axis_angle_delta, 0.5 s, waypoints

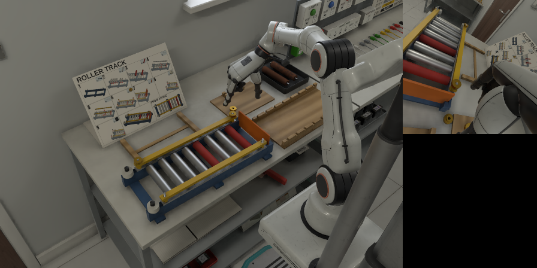R 624 -113 133, -1 1 -100, 30 95 1, 85, tips 21 -7 177, 22 136 180, 9 62 105, -14 57 94, -30 55 85. Base. Camera -252 732 1106, 58 -42 -70, -59 -81 0

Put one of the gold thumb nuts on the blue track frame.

gripper: 5.6; thumb: 0.0 2.2 0.0; index: 0.0 -1.7 -0.1; middle: 0.0 0.0 0.0; ring: 0.0 0.0 0.0; little: 0.1 0.0 0.0
base: 0.0 0.0 0.0
